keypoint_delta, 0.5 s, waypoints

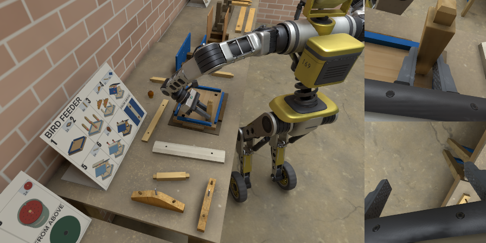R 626 500 1191, 0 100 0, -97 0 -24, 110. L 112 725 744, 82 52 -24, -28 -1 -96, 23. Base. Camera 794, 0 72 69, 100 0 0

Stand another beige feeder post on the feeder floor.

R500500500 L495499502492499476506500524 B500500500
